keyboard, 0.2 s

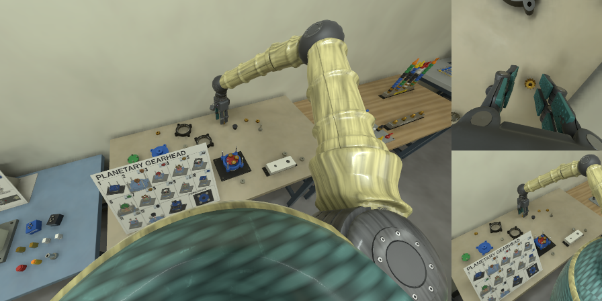R -26 724 784, 0 100 -1, -54 1 84, 42. Base. Head -21 53. Camera 789, 0 80 60, 100 0 0

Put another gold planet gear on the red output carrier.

> a5 f5 w14 q1
